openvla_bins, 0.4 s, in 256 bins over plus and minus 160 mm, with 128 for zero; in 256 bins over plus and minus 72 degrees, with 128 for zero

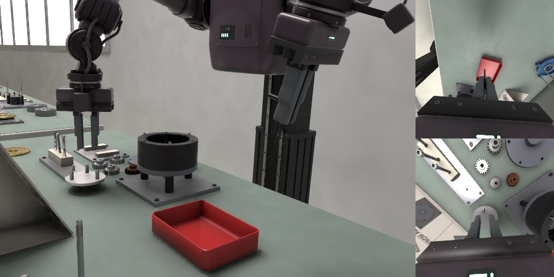R -264 10 807, -4 97 22, 99 1 11, 19. L 104 -34 487, -23 90 38, -66 14 -74, 5. Base. Camera 293, 4 -97 -22

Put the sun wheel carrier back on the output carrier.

124 149 133 128 123 127 44 128 128 128 128 128 128 0 128 128 128
